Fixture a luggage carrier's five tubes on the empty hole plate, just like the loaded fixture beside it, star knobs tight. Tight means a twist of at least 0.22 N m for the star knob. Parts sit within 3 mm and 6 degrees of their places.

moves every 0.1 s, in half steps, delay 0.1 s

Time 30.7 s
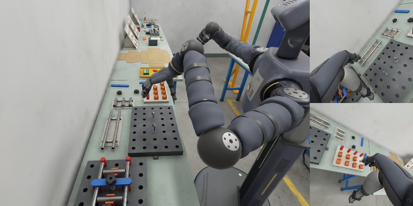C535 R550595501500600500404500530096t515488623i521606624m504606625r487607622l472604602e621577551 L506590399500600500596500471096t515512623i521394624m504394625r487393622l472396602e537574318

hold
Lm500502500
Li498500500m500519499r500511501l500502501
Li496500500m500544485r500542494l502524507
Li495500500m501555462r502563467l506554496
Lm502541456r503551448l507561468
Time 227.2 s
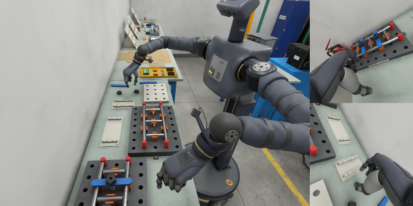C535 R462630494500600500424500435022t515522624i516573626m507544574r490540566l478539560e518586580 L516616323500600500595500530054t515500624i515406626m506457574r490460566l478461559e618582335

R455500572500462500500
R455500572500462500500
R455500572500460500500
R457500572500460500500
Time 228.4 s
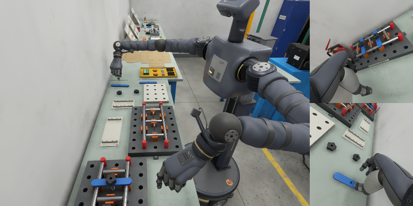C535 R435641538500600499494499400022t515522624i516573626m507544575r490540566l478539560e511590571 L516616323500600500595500530054t515500624i515406626m506457574r490460566l478461559e618582335

R498556508
R500530502
R500510502
hold
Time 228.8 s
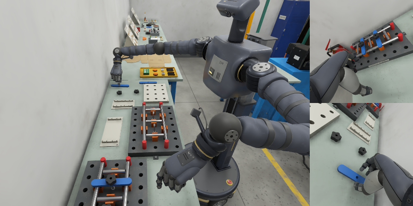C535 R434651539500600500496500400022t515522624i516573626m507544575r490540566l478539560e509594566 L516616323500600500595500530054t515500624i515406626m506457574r490460566l478461559e618582335

hold
R500512500
R498522502i499498500
R498522500t500505499i500494499m500500499r500500499l501500499
R500516500500500502500t500501500i500499500m499500500r499500500l501500500
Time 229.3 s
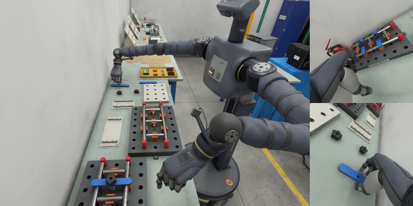C535 R434653540500600500496500400022t515522624i515572626m507544575r490540566l478539560e508595565 L516616323500600500595500530054t515500624i515406626m506457574r490460566l478461559e618582335

R500510500i500500499
Ri500502500r500500501
R500502500
Rt500502500i500498500
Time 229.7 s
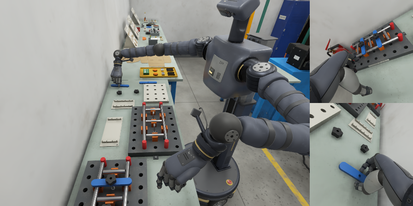C535 R434655539499600500496500400019t515523624i515570625m506544574r490540566l479539560e508596565 L516616323500600500595500530054t515500624i515406626m506457574r490460566l478461559e618582335

Rt501507499i501493499m501500498r500500498l500501498
Rt501513497i501488497m501500497r500500497l500500497
Rt501513497i501487497m500500497
R500496500t501510498m500500497r500500497l501500497
R500474500m500500497r500500497
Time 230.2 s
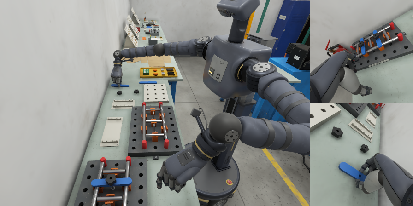C535 R434656539499600500496500400010t516530623i516564624m507544572r490540564l479539557e508596565 L516616323500600500595500530054t515500624i515406626m506457574r490460566l478461559e618582335

R502444498t500510498i501490498m500500497r500500497l501501498
R504414492t500511497i501489497m500500497r500500497l500500498
R511398482t501512497i502488497m500500497l500500498
R519400461m500500497r500501497l500500498e511464526
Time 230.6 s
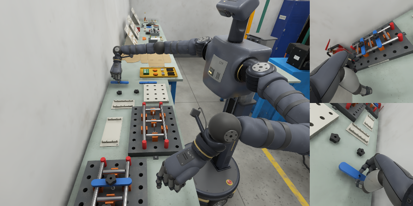C535 R434645539499600500496500400010t515530624i515564625m506544568r490540560l479540554e510592568 L516616323500600500595500530054t515500624i515406626m506457574r490460566l478461559e618582335

R530416443e513470526
R541448423500498498500m500500497l500501499e513486520
R547476408i501488496m500501498r499501499l500501499e511498514
R550492400500498500500e508502508
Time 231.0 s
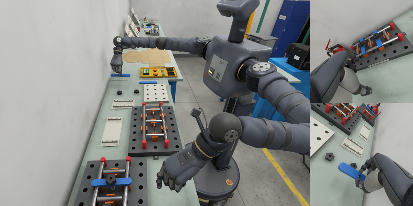C535 R440628527499600501497501400009t515530624i516564625m507544565r491541558l479540552e512587574 L516616323500600500595500530054t515500624i515406626m506457574r490460566l478461559e618582335

R550498400498496500500e500502500
R552500400m500500499r500501499l500501499
R552498400
R552498402500498500500
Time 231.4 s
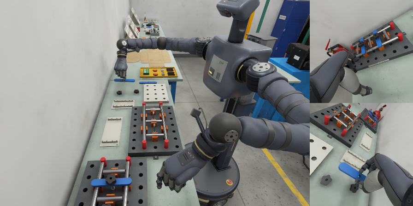C535 R451628505500600500499500400010t515530624i516564625m507545563r490542557l478541551e513587574 L516616323500600500595500530054t515500624i515406626m506457574r490460566l478461559e618583335

R552498402
R552498400500498500500e479498469
R552498400498496500500e475498461
R550496402e474500455
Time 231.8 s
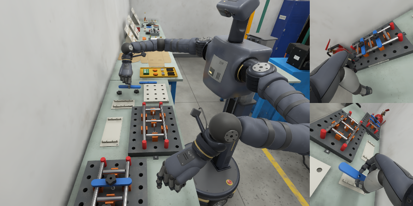C535 R463628483500600501500501400010t515530624i516564625m507545562r490542556l478542551e509588568 L516616323500600500595500530054t515500624i515406626m506457574r490460566l478461559e618583335

R550498402e474502451
R552498402500498500500e472502443
R552498400e472498437
R552498400500498500500
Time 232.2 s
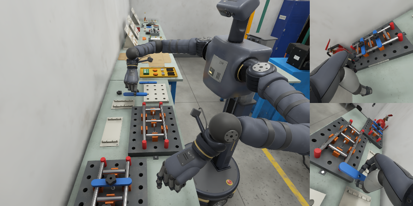C535 R474628462500600500502500400010t515530624i516564625m507545562r490542556l478542551e503588557 L516616323500600500595500530054t515500624i515406626m506457574r490460566l478461559e618582335

R550498402498496500500
R550498402
R550498402
R552498402500498500500e487492415
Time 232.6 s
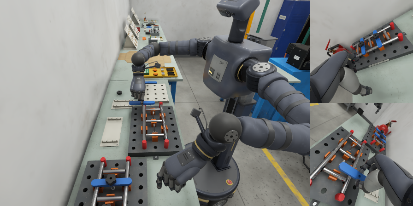C535 R485628440500600500504500400010t515530624i516564625m507545562r490542556l478542551e498589541 L516616323500600500595500530054t515500624i515406626m506457574r490460566l478461559e618582335

R552498402e491488410
R549502406500498502500
R543508416498498502500
R532520439
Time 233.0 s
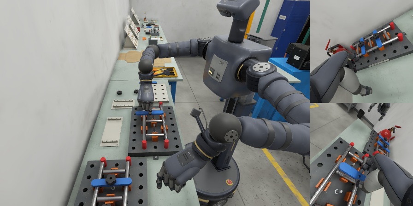C535 R496628418500600501505501400010t515530624i516564625m507545562r490542556l478542551e496587521 L516616323500600500595500530054t515500624i515406626m506457574r490460566l478461559e618582335

R519528465
R509520486
R502506498
hold
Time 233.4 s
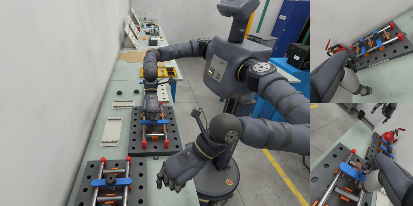C535 R501633409500600500506500400010t515530624i516564625m507545562r490542556l478542551e497590512 L516616323500600500595500530054t515500624i515406626m506457574r490460566l478461559e618582335

hold
hold
hold
R500500500500498500500
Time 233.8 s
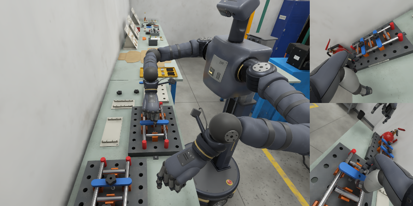C535 R501633409500600500506500400010t515530624i516564625m507545562r490542556l478542551e497590512 L516616323500600500595500530054t515500624i515406626m506457574r490460566l478461559e618582335

R500500500500496500500
R502502500
R502504500t500513497r500501499
R500508500
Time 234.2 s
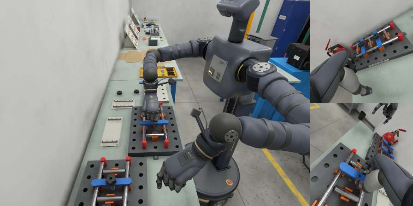C535 R501634409500600500508500400010t515530624i516564625m507545562r490542556l478542551e497590512 L516616323500600500595500530054t515500624i515406626m506457574r490460566l478461559e618582335

R500510500
hold
hold
hold
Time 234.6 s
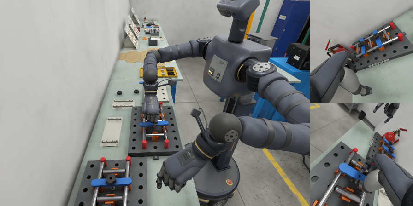C535 R501636409500600500508500400010t514530624i516564625m507545562r490543556l478542551e497592512 L516616323500600500595500530054t515500624i515406626m506457574r490460566l478461559e618582335

hold
hold
R502498500
hold
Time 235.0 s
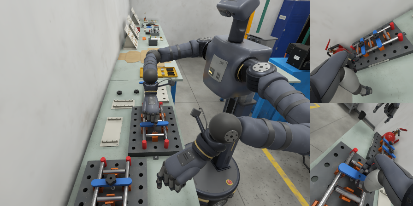C535 R501636409500600500508500400010t514530624i516563625m507545562r490543556l478542551e497592512 L516616323500600500595500530054t515500624i515406626m506457574r490460566l478461559e618582335

hold
hold
R500508500500504500500
R500516500500510500500
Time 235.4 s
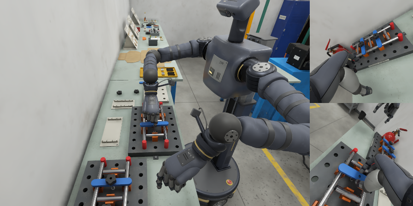C535 R501636409500600500508500400010t514530624i516563625m507545562r490543556l478542551e497592512 L516616323500600500595500530054t515500624i515406626m506457574r490460566l478461559e618582335

R502514500
R502510500t502510497i501491498
R500510500t501503499i500497499
Rt500499500i500501500
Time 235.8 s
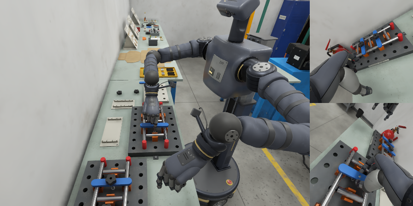C535 R501638409500600500503500400010t514530624i516563625m507545562r490543556l478542551e498593512 L516616323500600500595500530054t515500624i515406626m506457574r490460566l478461559e618582335

Rt500498500i500502500
Rt500497500i500503500
Rt500498500
Ri500501500
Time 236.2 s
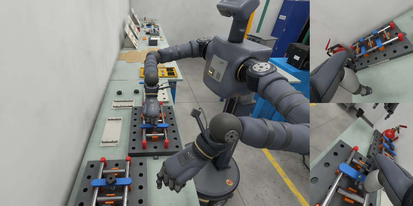C535 R501639409500600500503500400014t514527624i515566625m507545562r490543556l478542551e498593512 L516616323500600500595500530054t515500624i515406626m506457574r490460566l478461559e618582335

Rt500498500i500501500m500499505r500498504l500499504
R500494502t501496500i500504501m500499506r500499503l500499503
R500472510t501496500i500505501m500500506r500498507l501498505
R499450522m500500506r500499504l500500503e491466520
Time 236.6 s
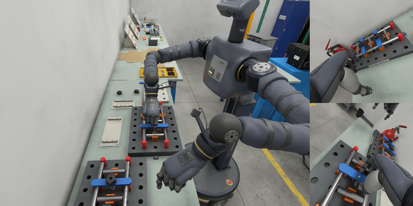C535 R501638409500600500503500400019t514523624i515569625m507544567r490542559l478541554e498593512 L516616323500600500595500530054t515500624i515406626m506457574r490460566l478461559e618582335

R494456556m500500506l500500503 Le502498500
R493474590r500500502l500500503
R490490608500500498500r500500502l500500502
R490498612r500500502
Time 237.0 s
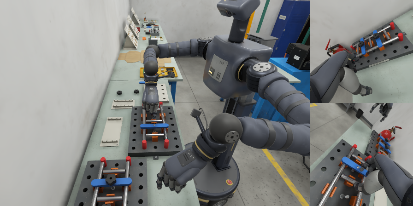C535 R500630423499600500503500400022t515522624i515572626m507544574r490540563l478540558e496587524 L516616323500600500595500530054t515500624i515406626m506457574r490460566l478461559e618582335

R490500610r500500502l501500501
R490502608
R490502608
R490500608l500499501
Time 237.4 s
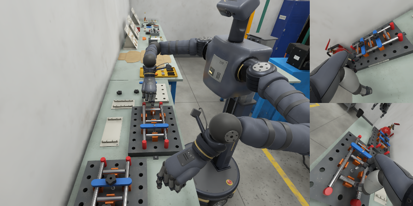C535 R497630447500600499503499400022t515522624i515572626m507544574r490540566l479540559e499589547 L516616323500600500595500530054t515500624i515406626m506457574r490460566l478461559e618582335

R492502610
R490500608e551490592
R490500608e557484588
R490500608502498500500e563486584
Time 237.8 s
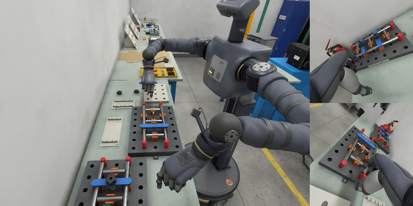C535 R495630470500600500503500400022t515522624i515572626m507544574r490540566l479539560e509588569 L516616323500600500595500530054t515500624i515406626m506457574r490460566l478461559e618582335

R490500608e567484579
R490500608
R490500608
R490500608
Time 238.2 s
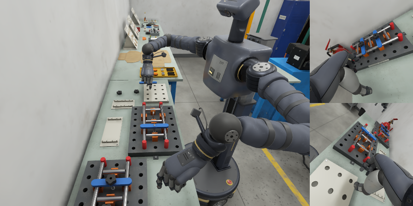C535 R493630494499600500504500400022t515522624i515572626m507544574r490540566l479539560e524584586 L516616323500600500595500530054t515500624i515406626m506457574r490460566l478461559e618582335

R490500606
R490500606
R490500608500498498500
R490500608
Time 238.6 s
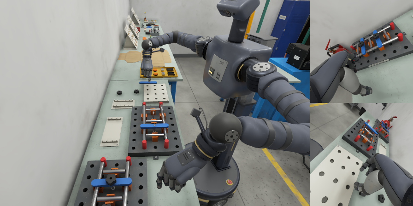C535 R491630518500600500504500400022t515522624i515572626m507544574r490540566l479539560e540581597 L516616323500600500595500530054t515500624i515406626m506457574r490460566l478461559e618582335

R490502608
R490506606
R490524600
R493548588
